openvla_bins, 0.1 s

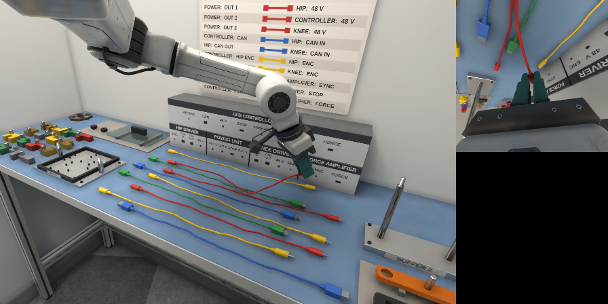R 199 47 659, 44 74 51, -28 -43 86, 12. Base. Camera 407, 4 -90 -44

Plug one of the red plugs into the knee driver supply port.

122 125 133 129 115 122 0 128 128 128
